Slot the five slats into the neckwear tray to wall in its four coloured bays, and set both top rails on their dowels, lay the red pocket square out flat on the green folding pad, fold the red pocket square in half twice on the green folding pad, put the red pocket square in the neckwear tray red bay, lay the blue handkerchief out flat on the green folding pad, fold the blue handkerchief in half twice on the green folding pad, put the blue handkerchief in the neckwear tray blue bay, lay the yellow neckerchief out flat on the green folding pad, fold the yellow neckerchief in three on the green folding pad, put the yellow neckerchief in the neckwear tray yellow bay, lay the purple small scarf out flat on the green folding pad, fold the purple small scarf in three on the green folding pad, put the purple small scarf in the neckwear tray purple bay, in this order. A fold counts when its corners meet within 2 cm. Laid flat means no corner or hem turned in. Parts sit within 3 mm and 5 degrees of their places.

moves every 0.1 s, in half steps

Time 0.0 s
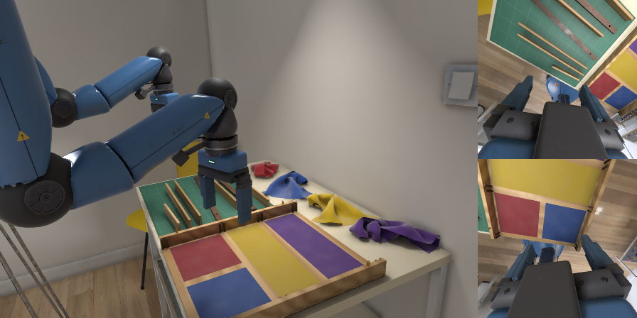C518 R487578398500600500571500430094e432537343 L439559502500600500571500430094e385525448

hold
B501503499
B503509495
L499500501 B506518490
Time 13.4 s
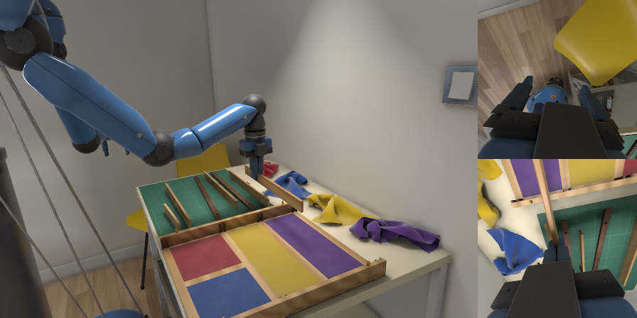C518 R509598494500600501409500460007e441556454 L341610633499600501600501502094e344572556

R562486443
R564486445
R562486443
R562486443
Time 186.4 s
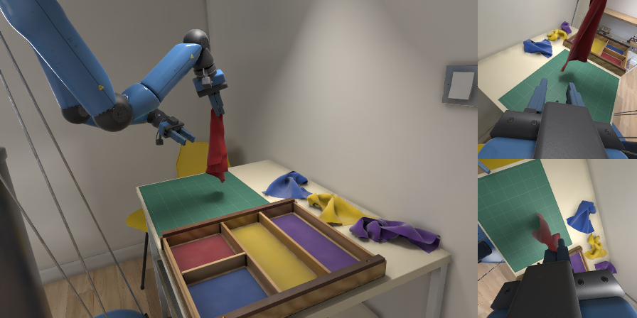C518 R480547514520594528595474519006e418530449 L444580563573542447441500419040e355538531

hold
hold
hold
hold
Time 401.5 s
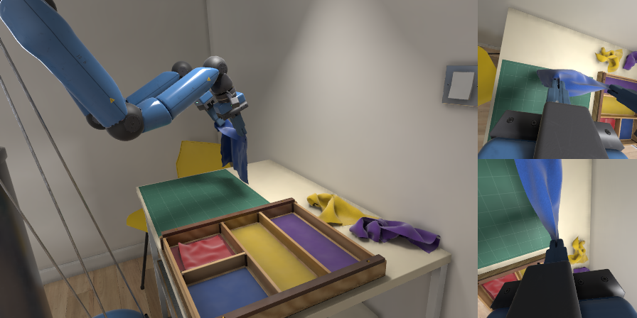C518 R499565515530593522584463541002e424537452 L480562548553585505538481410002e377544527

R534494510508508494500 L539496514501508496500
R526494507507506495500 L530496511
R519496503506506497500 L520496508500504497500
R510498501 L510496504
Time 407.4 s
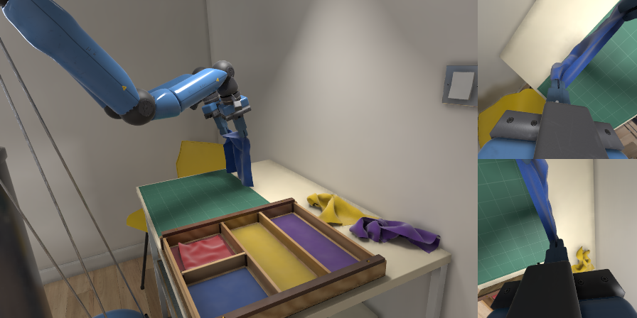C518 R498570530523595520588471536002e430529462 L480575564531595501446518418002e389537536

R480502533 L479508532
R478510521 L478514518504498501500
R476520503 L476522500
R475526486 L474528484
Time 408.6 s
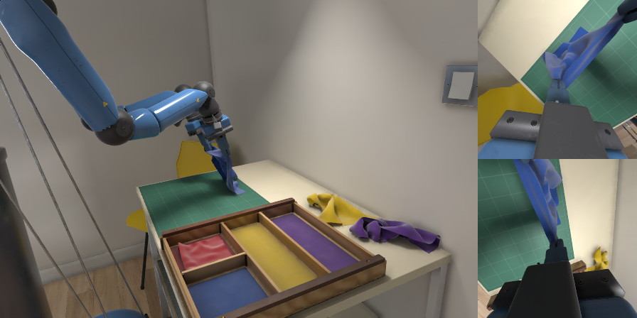C518 R482585522524595519588470536002e416540451 L464589555532595503449520416002e370546528

R473524464 L473522467500498497500
R471524466499500499500 L473520470499498499500
R476522470 L476518473499498499500
R480518474499500499500 L480516477
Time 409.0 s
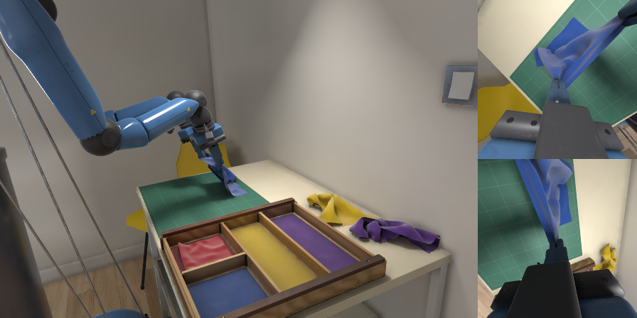C518 R476591515525595519588470537002e409544444 L458594548534594503451521415002e362548524

R486514479 L485514481500498500500
R491510486 L490510488
R497506492499502499500 L494504495
hold
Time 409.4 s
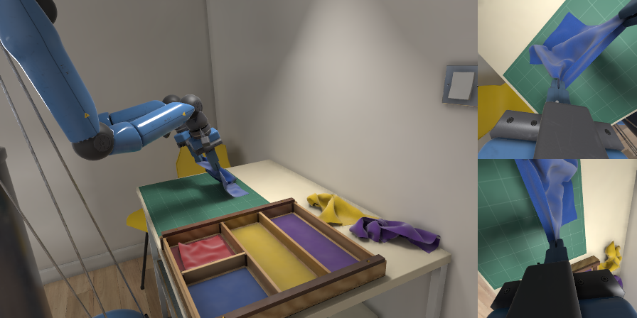C518 R474593512525595519588469537002e407545441 L456596545534594503452520415002e359548523

hold
R500498500
hold
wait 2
R497504494499500501500 L496504496499496499500
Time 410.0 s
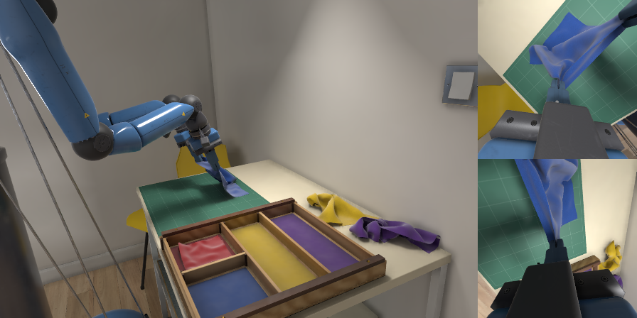C518 R474593512526595518588469536002e407545441 L456596545534594503452520415002e359548523

R490508488 L488508489498492496500
R484514482499500501500 L481512483498490496500
R479516478497500503500 L478516477497486494500
R473520473 L473520473495484493500
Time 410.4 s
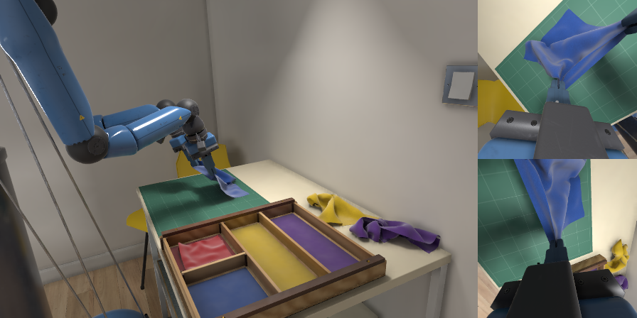C518 R470597508524596517588472537002e404546438 L452599541537593504461520410002e353549521

R472522472496500502500 L473520473495484493500
R472522474496500502500 L472520472494482492500
R472522474497500503500 L472520472494482492500
R473522473497500503500 L473520473495484493500
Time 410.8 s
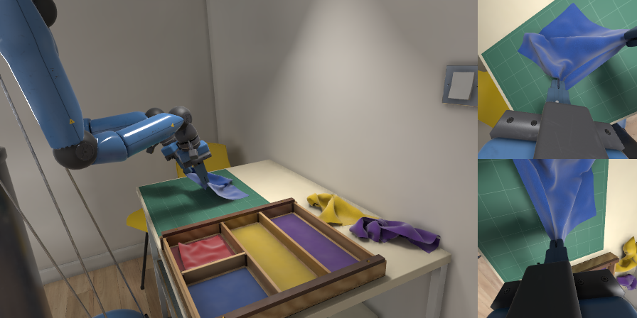C518 R463602502522596514589474538002e400548433 L445604535542591506474518405002e343549519

R473522473496500504500 L473522473495482493500
R472524474496500504500 L472522472494480492500
R469526475496500504500 L471522476494480492500
R469526477495500506500 L471522479492478490500
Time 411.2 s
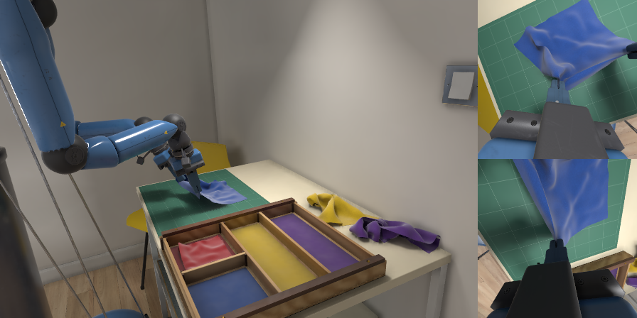C518 R457607496519597511590478538002e396549428 L439609529546588509490515402002e334548519

R469526480496500507500 L471524479494476489500
R469526480496500507500 L469526480494476492500
R468528479495500509500 L469526480492474490500
R468528479495500509500 L469524480492474490500
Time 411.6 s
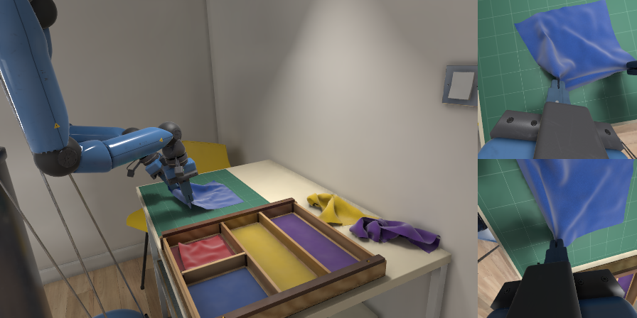C518 R450613492513599508591485539002e393549425 L432615525550585514511510401002e326547520

R468528479495500509500 L471524482494476492500
R468528479493500510500 L471522484492474490500
R469528480492500512500 L472522486494474489500
R472524486493500510500 L475520488495476490500
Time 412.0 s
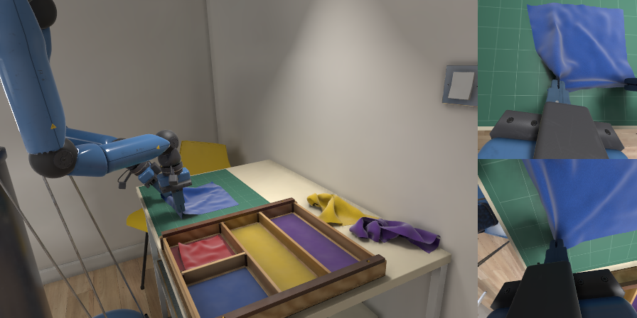C518 R444619487507600503591493540002e391549423 L427619522553583519528504404002e321545524

R475520488493500510500 L481516491495480493500
R481514491495500509500 L487510494496484496500
R487510494497500506500 L490506496497488497500
R493506496499500504500 L494504497
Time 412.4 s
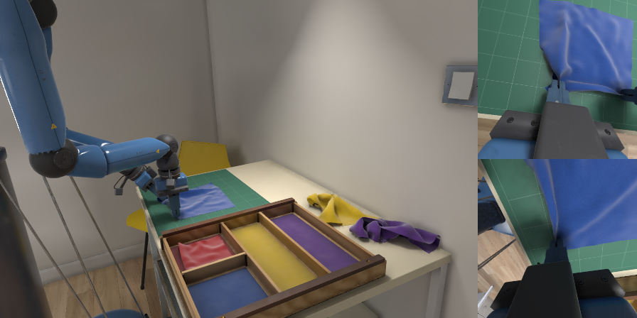C518 R440622486501600500592499540002e392549423 L423622520554581524540500408002e320545527

hold
hold
hold
hold
hold
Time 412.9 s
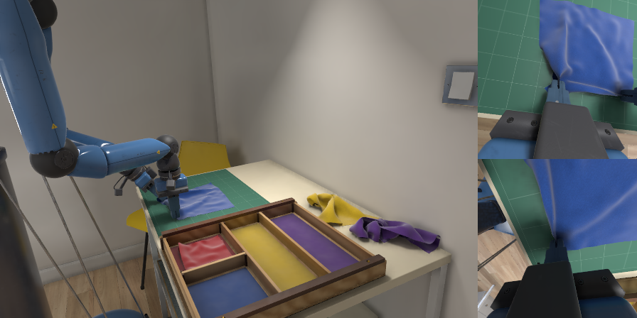C518 R439623485500600500592501540002e392549423 L423622520554581524540500408002e320545527

hold
R500498500499498504500
R500494500496498510500
R501492501492500517500
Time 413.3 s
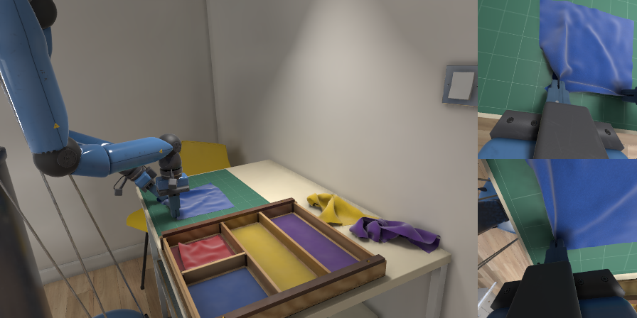C518 R439622485494600498591506540002e393549425 L423622520554581524540500408002e320545527

R500490500490502520500
R500488500488500525500
R500486500489500527500
R500486500489500527500 L500500500
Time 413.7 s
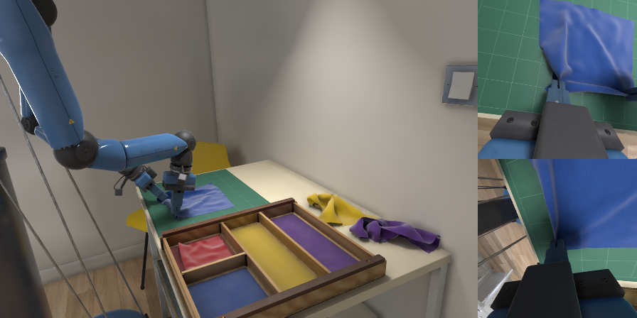C518 R439620485478597491589524539002e400548432 L423622520554581524540500408002e320545527

R500486500488500525500
R500486500490500523500
R500486503491500519500
R500490503495500514500
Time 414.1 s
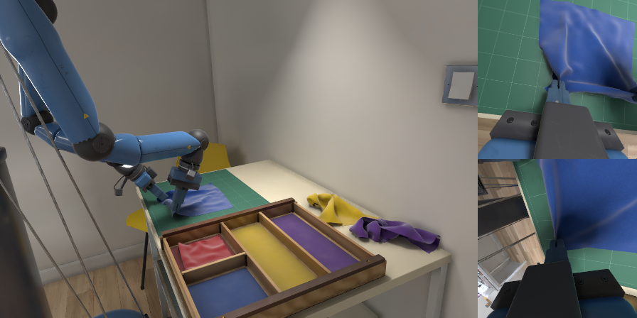C518 R439617486461590483583543536002e408546439 L423622520554581524540500408002e320545527

R500492500496500510500
R499496499497500506500
R500498500
hold
hold
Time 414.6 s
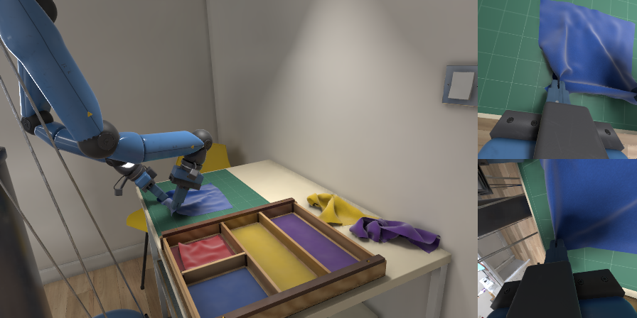C518 R439616486457589482581546536002e410545441 L423622520554581524540500408002e320545527

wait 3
R501504501
R501510501
R504514504499500499500
R507518504500500497500
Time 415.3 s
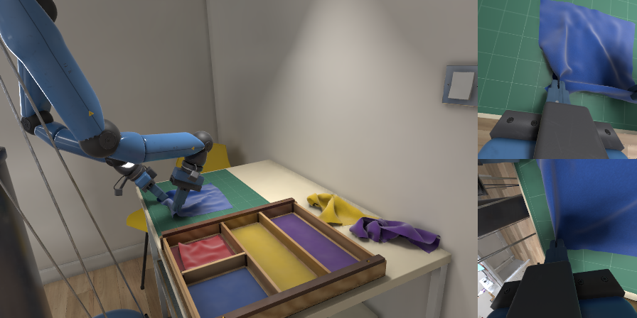C518 R440618486457589481581546536002e411544442 L423622520554581524540500408002e320545527

R512518505502500491500
R516518506505500486500
R513514506508500483500
R509510505510500480500
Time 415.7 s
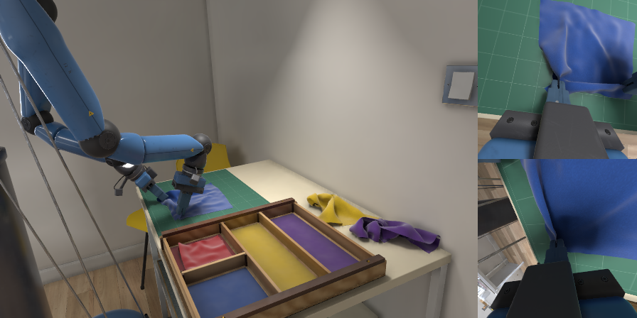C518 R443622488466593485585538537002e410545442 L423622520554581524540500408002e320545527

R506508503510500477500
R504504501510500477500
R501504501510500477500
R500504500510500477500
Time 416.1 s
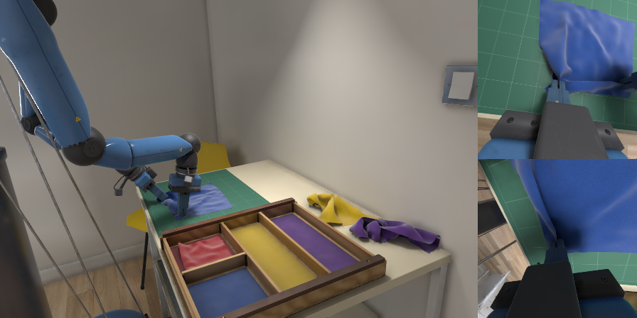C518 R444623488482598492590519539002e402547435 L423622520554581524540500408002e320545527

R503502500509500481500
R501502501508500485500
R501502501506500487500
R500502500504500490500
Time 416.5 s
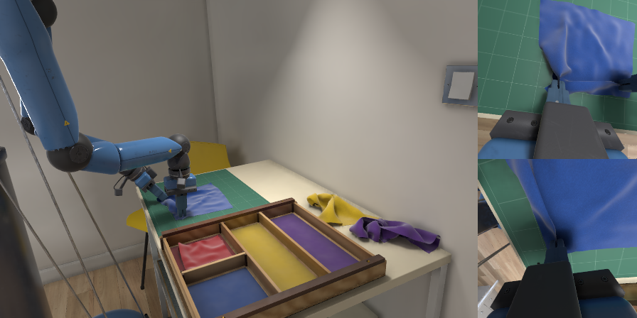C518 R444624488494600497591507540002e397549429 L423622520554581524540500408002e320545527

R500500500
hold
hold
hold
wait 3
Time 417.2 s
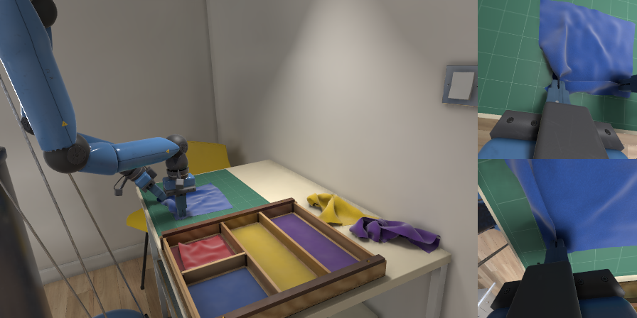C518 R444624488497600498592504540002e396549429 L423622520554581524540500408002e320545527

R500500500504500496500 L500500500499498499500
R501500501504500493500 L500502500497498497500
hold
R500498500501500499500
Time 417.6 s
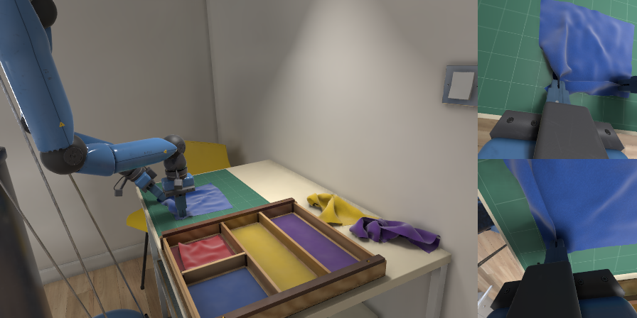C518 R444624488500600500592500540002e395549427 L423622520554581523541499409002e320545527

hold
hold
hold
R500502500 L500500500
L500502500
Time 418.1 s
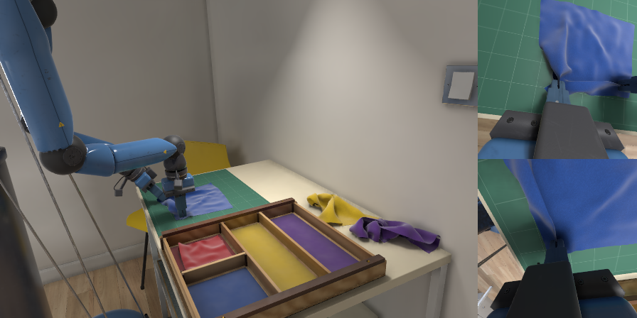C518 R444624488500600500592500540002e395549427 L423622520554581523541499409002e320545527

R500502500
R500504500 L500504500
hold
R500504500 L500502500
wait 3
